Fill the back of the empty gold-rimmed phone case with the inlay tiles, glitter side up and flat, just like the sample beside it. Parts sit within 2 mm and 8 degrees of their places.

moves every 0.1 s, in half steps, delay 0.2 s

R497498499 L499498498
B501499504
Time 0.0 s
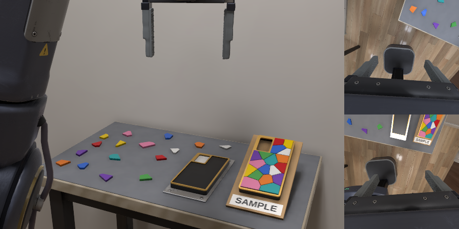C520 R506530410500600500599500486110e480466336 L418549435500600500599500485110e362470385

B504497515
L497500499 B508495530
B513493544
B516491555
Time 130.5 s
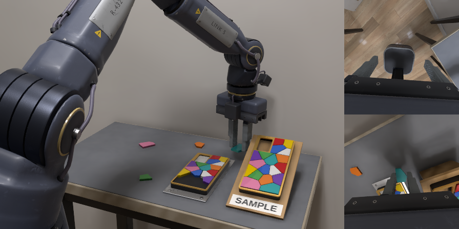C520 R536598472502600503584500445025e481491437 L372549452500600500593500536110e348470379

R446494440502404495500e495450444
R448498437502404495500
R456498433501404493500
R458502429498404492500
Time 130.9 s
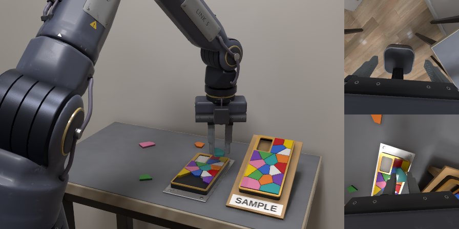C520 R524597461502600506599497513025e481479424 L372549452500600500593500536110e348470379

R462506427498406492500
R469510433499418494500
R478512441500430496500
R487516459500452496500
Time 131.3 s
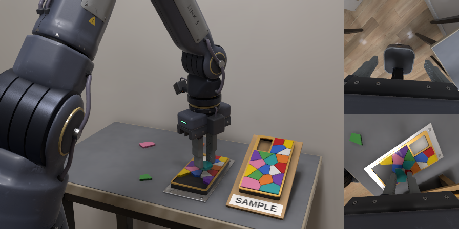C520 R515598447504600507568492573025e483474412 L372549452500600500593500536110e349470380

R493516474501474497500
R497510486499488498500
R499502494
R499498498500500500500
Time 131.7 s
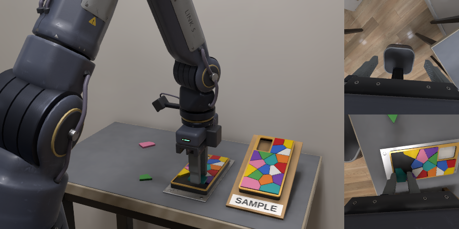C520 R513602439504600508543491590025e485474410 L372549452500600500593500536110e349470380

hold
hold
R499500498
R499502498
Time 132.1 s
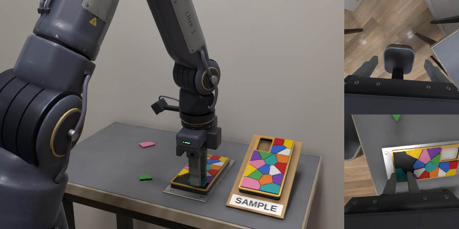C520 R513602439504600508542491590025e485474410 L372549452500600500593500536110e349470380

R499506498
R499506498
R501504497
R501502497
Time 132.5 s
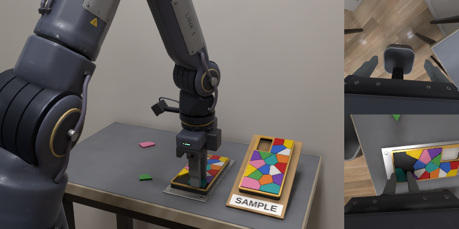C520 R513603439504600508542491590025e486474411 L372549452500600500593500536110e348470380

R503500496
R502498495
R502498495
hold
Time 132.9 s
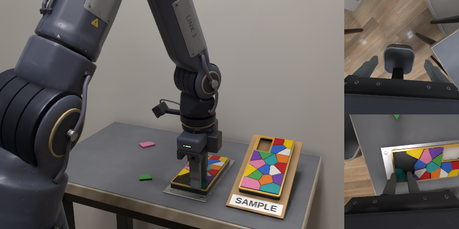C520 R514604439504600508542491590025e486475411 L372549452500600500593500536110e348470380

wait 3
R499498498500500500515
R499498498500500500505
hold
hold
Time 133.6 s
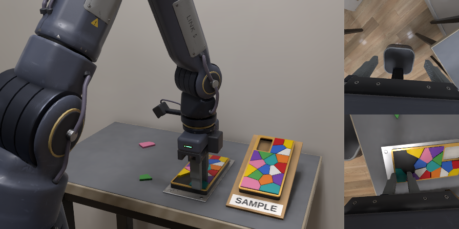C520 R514604439504600508542491590025e486475411 L372549452500600500593500536110e349470380

hold
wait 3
R499490498
R498480501500500500508
R499472516500502500500
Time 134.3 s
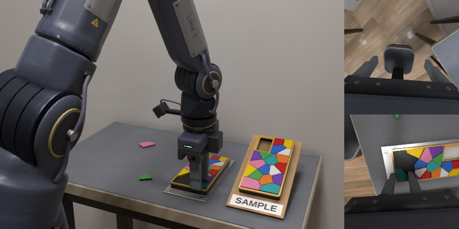C520 R514603439504600508542491590030e486475411 L372549452500600500593500536110e349470380

R500472538500504500500
R503478571498506501500
R504484593496510502500
R504492606496510505500
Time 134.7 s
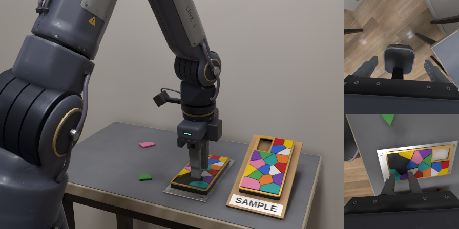C520 R514598447504600507544492589030e483474412 L372549451500600500593500536110e349470380

R505496608497510504500
R506500610496510502500e490544575
R505504608496510502500e488550576
R503510612496512502500e491560577
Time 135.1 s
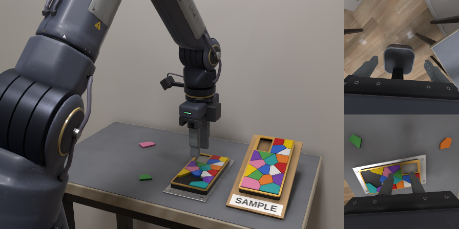C520 R516597470502600504551496586038e482481426 L372549452500600500593500536110e349470380

R505516604496510502500e496566570
R505524590499508503500e499568562
R507528569501508502500
R505526540500506500500
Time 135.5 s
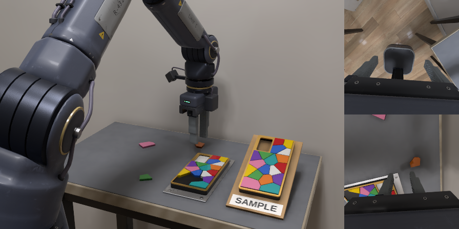C520 R517601492500600501557500582038e481495441 L372549452500600500593500536110e348470379

R501520520
R499510507
hold
hold
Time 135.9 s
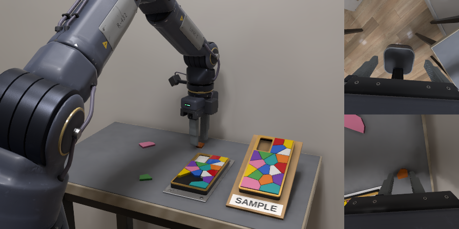C520 R517606498500600500559500580038e481501446 L372549452500600500593500536110e348470379

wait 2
R500502496
R500504496
R498506496
R499506498
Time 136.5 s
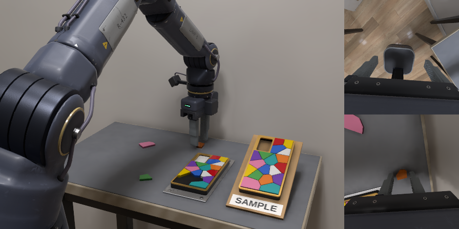C520 R517606498500600500559500580038e481502446 L372549452500600500593500536110e348470379

hold
hold
hold
R499496498500500500483
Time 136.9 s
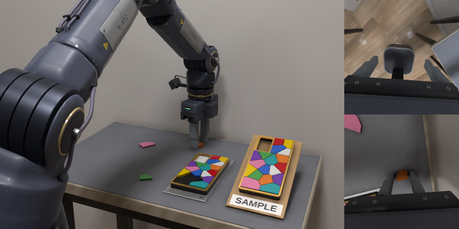C520 R517607498500600500559500580038e482502446 L372549452500600500593500536110e348470379

hold
hold
R498498496
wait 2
R499498498
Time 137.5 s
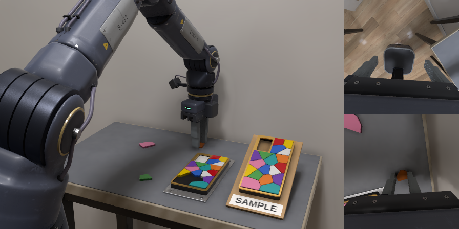C520 R517607498500600500559500580026e482502446 L372549452500600500593500536110e348470379

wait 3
R499486494500502500500
R499472485500508500500
R495462460502520499500
R492462434500534500500
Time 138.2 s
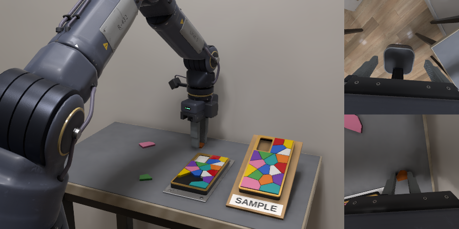C520 R517606498500600500560500580026e481500445 L372549452500600500593500536110e348470379

R489466411500546500500
R488472396500556500500
R487480385500560500500
R488488384498562501500
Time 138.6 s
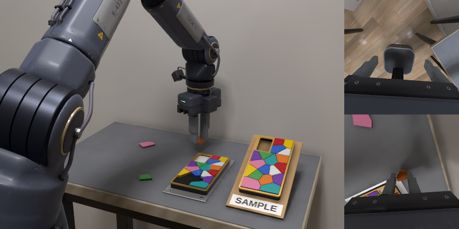C520 R516599483500600501580499560026e478487435 L372549452500600500593500536110e348470379

R488498384498562501500
R489504386498560501500
R489510402500552500500
R489514420500542500500
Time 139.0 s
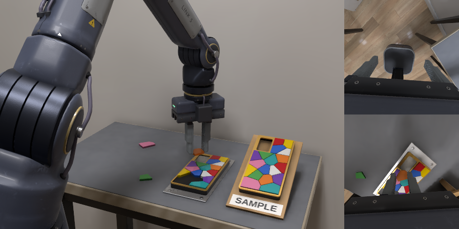C520 R513597459500600501598499519026e477477424 L372549452500600500593500536110e349470380

R491516448500528500500
R496516471498516501500
R499510489
hold
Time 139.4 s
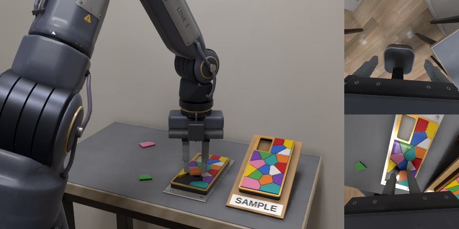C520 R511601445500600501600500492026e478476421 L372549451500600500593500536110e349470380

hold
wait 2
R499500498
R499502498
R499504498
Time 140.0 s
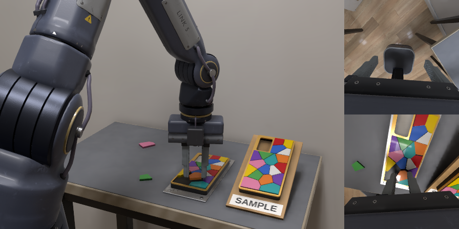C520 R512602444500600500600500491026e478476421 L372549452500600500593500536110e349470380

R501506497
R502506499502500499500
R502502499
R503500496e497502506
